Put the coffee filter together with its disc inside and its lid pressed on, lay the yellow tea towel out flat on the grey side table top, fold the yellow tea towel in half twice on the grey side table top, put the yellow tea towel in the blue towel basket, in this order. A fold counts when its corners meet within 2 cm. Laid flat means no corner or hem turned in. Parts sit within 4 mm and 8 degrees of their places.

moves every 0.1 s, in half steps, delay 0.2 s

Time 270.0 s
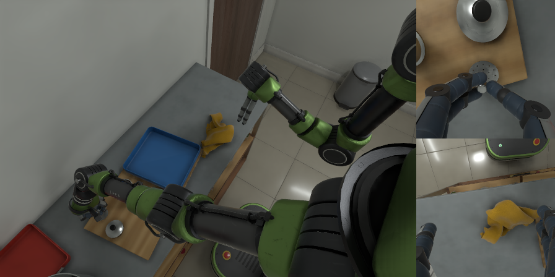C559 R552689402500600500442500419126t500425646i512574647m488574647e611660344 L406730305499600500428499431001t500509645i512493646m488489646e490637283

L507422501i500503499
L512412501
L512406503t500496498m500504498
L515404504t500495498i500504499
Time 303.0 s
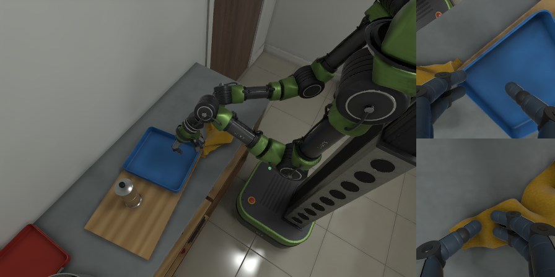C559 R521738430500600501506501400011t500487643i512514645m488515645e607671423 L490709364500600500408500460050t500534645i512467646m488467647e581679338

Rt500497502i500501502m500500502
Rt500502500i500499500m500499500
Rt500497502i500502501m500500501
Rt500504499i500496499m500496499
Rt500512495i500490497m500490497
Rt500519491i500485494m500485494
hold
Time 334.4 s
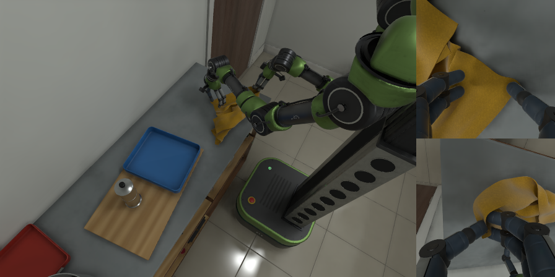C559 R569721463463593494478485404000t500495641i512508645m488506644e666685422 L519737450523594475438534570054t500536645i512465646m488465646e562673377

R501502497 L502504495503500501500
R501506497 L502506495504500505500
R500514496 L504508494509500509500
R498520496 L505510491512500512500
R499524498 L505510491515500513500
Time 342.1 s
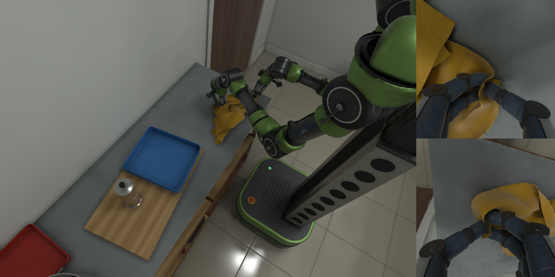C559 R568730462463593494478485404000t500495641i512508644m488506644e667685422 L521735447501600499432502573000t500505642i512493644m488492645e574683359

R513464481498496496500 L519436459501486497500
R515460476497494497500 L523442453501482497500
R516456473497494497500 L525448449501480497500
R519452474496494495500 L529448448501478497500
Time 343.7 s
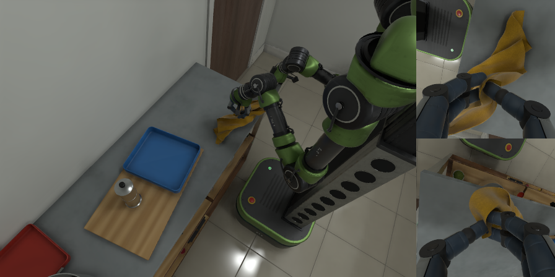C559 R580711443474595482490479403000t500495641i512508644m488506644e673683424 L543710410506600507405504530000t500505642i512493644m488492645e590687330

R518498461496492495500 L544500437502472495500
R518498461496492495500 L543498435502472495500
R515500460495494494500 L544498437503474497500i500515493
R516500462495494494500 L541498440501474497500
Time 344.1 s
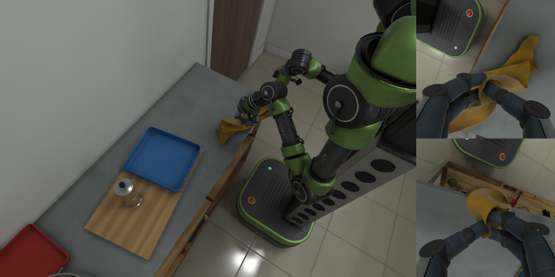C559 R583711436479595478494476403000t500495641i512508644m488506644e675683426 L550710399507599509401505514000t500505642i512493644m488492645e594686319

R514500467496494495500 L538500448501478497500
R511498475497494497500 L527500462501484497500
R506498484 L518500477501490497500
hold
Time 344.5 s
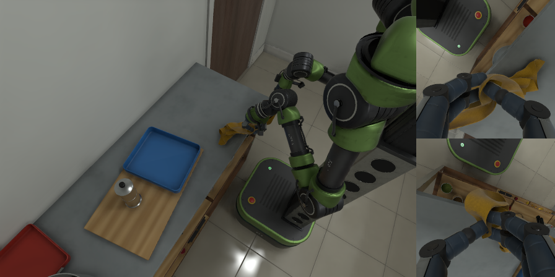C559 R586711430483595475497474403000t500495641i512508644m488506644e676683429 L557710389507599512400507499000t500505642i512493644m488492645e597683307

hold
L502500499
hold
hold
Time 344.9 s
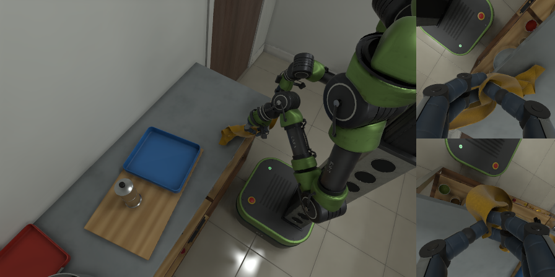C559 R586711428483595474498474404000t500495641i512508644m488506644e676683429 L559710387507599512400508496000t500505642i512493644m488492645e598681304

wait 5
R500494500 L500496500
R500486500e497488499 L500486500e499488503
R500472500e500474500 L500472500e499474503
R502460499e500458500 L501460502e498458501
R502450499e500452500 L502448499e499452503
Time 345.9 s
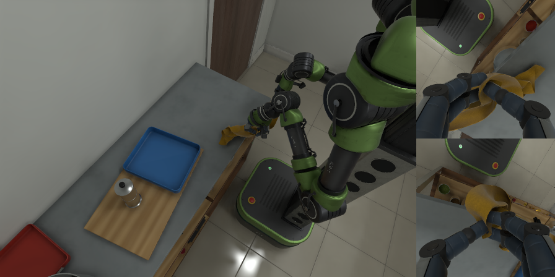C559 R586710429483595474498474404000t500495641i512508644m488506644e676682429 L559709387507599512400508496000t500505642i512493644m488492645e598681304

R502438499e496450500 L502438499e498452505
R502440499e496450500 L502440499e498450505
R500444500e497450499 L500444500e499450503
R500450500e500448500 L500448500e498448501
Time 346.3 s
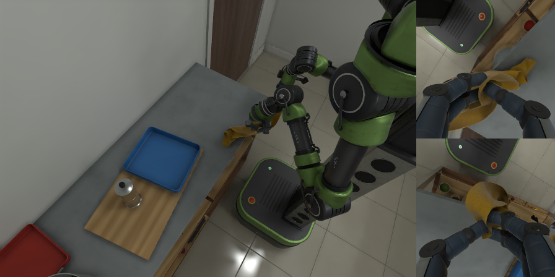C559 R586702429483595474498474404000t500495641i512508644m488506644e675675429 L559701387507599512400508496000t500505642i512493644m488492645e598674304

R500448500e500448500 L500448500e500448500
R502446499e500448500 L502448499e500448500
R502448499e500448500 L502450499e500448500
R502448499e500448500 L502448499e500448500
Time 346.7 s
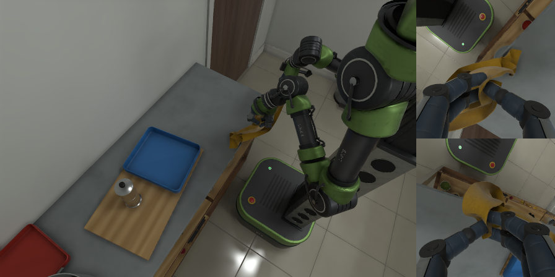C559 R586692429483595474498474404000t500495641i512508644m488506644e675666429 L559692387507599512400508496000t500505642i512493644m488492645e598665305

R500450500e500448500 L500450500e500448500
R500448500e500448500 L500448500e500448500
R500448500e500448500 L500446500e500448500
R502446499e500448500 L502446499e498448501
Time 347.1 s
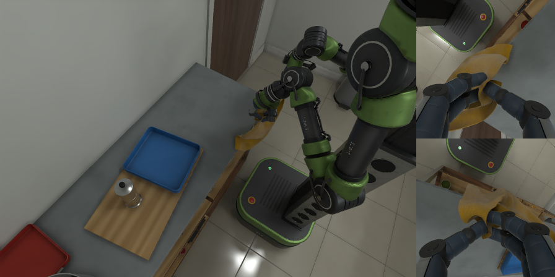C559 R586683429483595474498474404000t500495641i512508644m488506644e675657429 L559683387507599512400508496000t500505642i512493644m488492645e597656305

R502448499e500448500 L502446499e500448500
R502448499e500448500 L502448499e500448500
R502450499e500448500 L501448497e500448500
R500450500e500448500 L499450498e500448500
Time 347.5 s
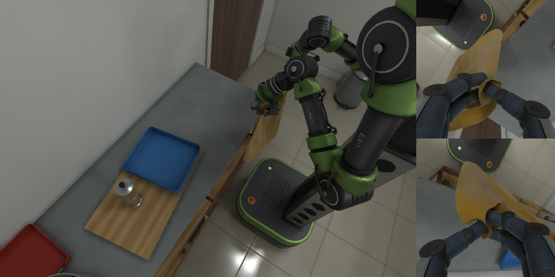C559 R586674429483595474498474404000t500495641i512508644m488506644e675648429 L559674387507599512400508496000t500505642i512493644m488492645e597647305

R500448500e500448500 L500448500e500448500
R500448500e500448500 L500448500e498448501
R502452499e502448499 L502454499e499448498
R502462499e504448500 L502464499e500448496
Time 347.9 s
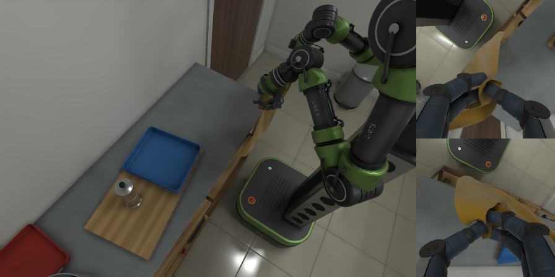C559 R586666429483595474498474404000t500495641i512508644m488506644e675639429 L559665387507599512400508496000t500505642i512493644m488492645e598638305

R502476499 L502476499
hold
hold
hold
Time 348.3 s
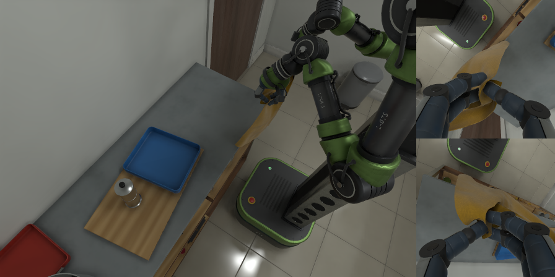C559 R586659429483595474498474404000t500495641i512508644m488506644e676631429 L559658387507599512400508496000t500505642i512493644m488492645e598630304

hold
hold
hold
hold
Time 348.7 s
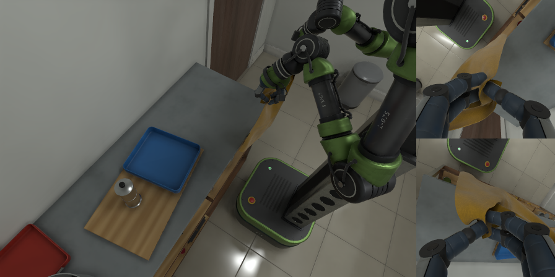C559 R586658429483595474498474404000t500495641i512508644m488506644e676631429 L559658387507599512400508496000t500505642i512493644m488492645e598630304

hold
hold
hold
hold
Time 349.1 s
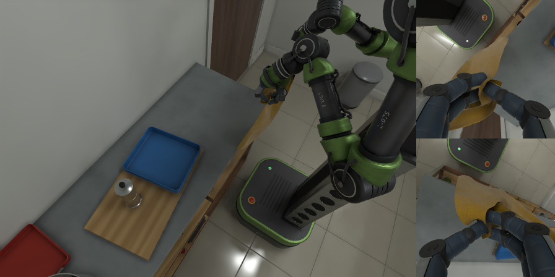C559 R586658429483595474498474404000t500495641i512508644m488506644e676631429 L559658387507599512400508496000t500505642i512493644m488492645e598630304

hold
hold
hold
hold
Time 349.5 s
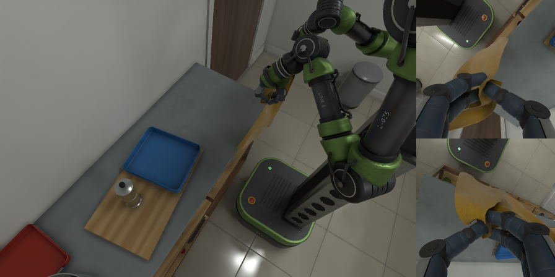C559 R586658429483595474498474404000t500495641i512508644m488506644e676631429 L559658387507599512400508496000t500505642i512493644m488492645e598630304

hold
hold
hold
hold
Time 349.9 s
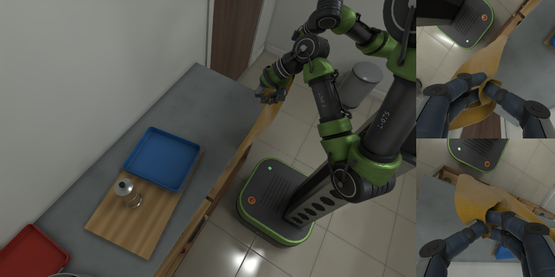C559 R586658429483595474498474404000t500495641i512508644m488506644e676631429 L559658387507599512400508496000t500505642i512493644m488492645e598630304

hold
hold
hold
hold
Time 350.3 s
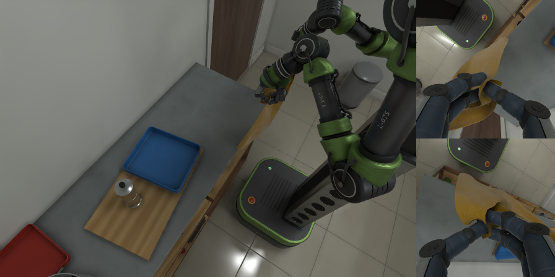C559 R586658429483595474498474404000t500495641i512508644m488506644e676631429 L559658387507599512400508496000t500505642i512493644m488492645e598630304

hold
hold
hold
R504500500 L503500497
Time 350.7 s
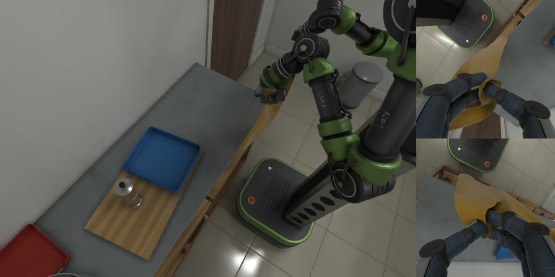C559 R586658429483595474498474404000t500495641i512508644m488506644e676631429 L559658387507599512400508496000t500505642i512493644m488492645e598630304

R509502500 L503502492
R513506501 L505506487
R518508501 L507508481
R518508501 L507508481
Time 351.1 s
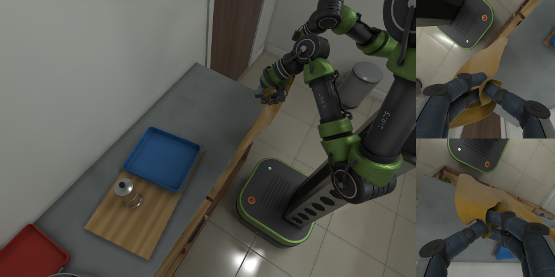C559 R587659429483595474498474404000t500495641i512508644m488506644e676631429 L559658387507599512400508496000t500505642i512493644m488492645e598629304

R515506500 L506506484
R511504500
hold
hold
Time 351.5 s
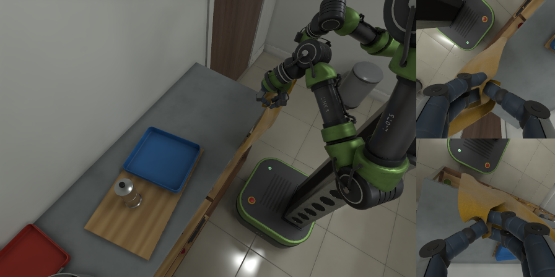C559 R589660429483595474498473404000t500495641i512508645m488506644e680629429 L560659384507599512400508497000t500505642i512493644m488491645e599628300

hold
hold
hold
hold
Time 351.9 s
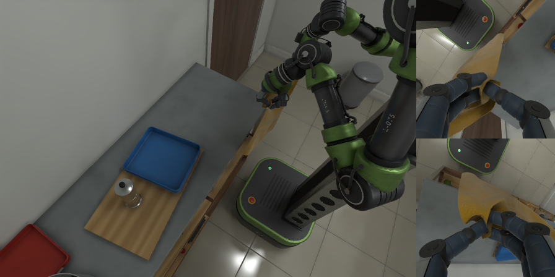C559 R590660429483595474498473404000t500495641i512509645m488506644e681629430 L560659384508599512400508497000t500505642i512493644m488491645e599628299

hold
hold
hold
R503504501 L499502498
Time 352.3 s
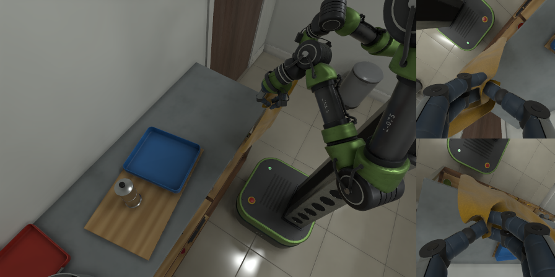C559 R590660429483595474498473404000t500495641i512509645m488506644e681629430 L560659384508599512400508497000t500505642i512493644m488491645e599628299

R503512501e500508500 L499512498e502508499
R503524501e500520500 L499524498e502520499
R503536501e500536500 L499536498e500536500
R503548501e500546500 L499548498e500546500
